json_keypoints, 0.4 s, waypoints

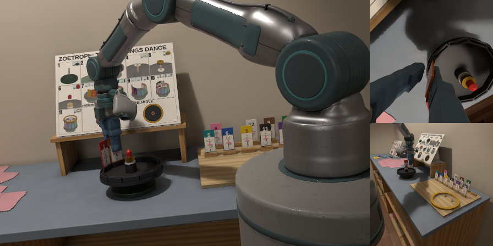R 553 493 858, -1 0 -100, -80 -60 1, 15. Base. Camera -696 223 1213, 97 4 -23, 1 -99 -11
{"arm": {"points": [554.2, 493.4, 978.0, 567.3, 503.5, 857.9, 539.3, 482.4, 858.1]}, "base": [0.0, 0.0, 0.000]}

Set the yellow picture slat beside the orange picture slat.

{"arm": {"points": [554.1, 484.8, 1040.1, 567.6, 494.7, 920.0, 538.7, 474.0, 920.3]}, "base": [0.1, 0.1, 0.000]}
